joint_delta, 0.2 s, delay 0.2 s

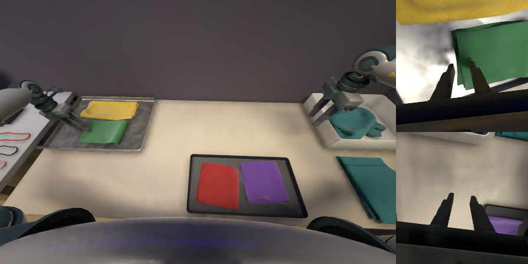R joints 86 72 -87 104 -92 89 -58, 538 -492 182, 0 -1 -100, -100 1 0, 39. L joints 53 69 -63 67 95 -80 -9, 549 627 41, 0 -23 -97, -5 -97 23, 36. Torso joints 744. Base. Camera 126 2 658, 57 2 -82, 3 -100 0

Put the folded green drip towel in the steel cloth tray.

R497500498500498495500500 L518512470544372520564495 T504 B500500500
